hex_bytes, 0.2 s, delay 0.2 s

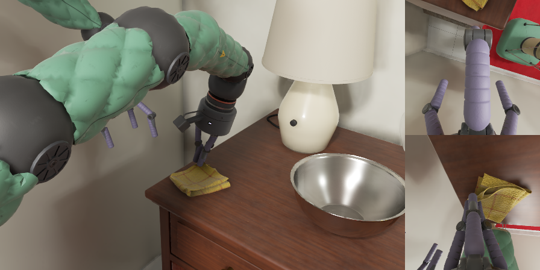R 1 484 791, -27 96 4, 91 27 -31, 4. L -151 435 805, 23 97 -7, 10 -10 -99, 102. Camera 1413, 1 47 88, 100 -1 0

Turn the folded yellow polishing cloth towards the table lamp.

78B7C779B7CB81E83CFFF7FF800800800800800000
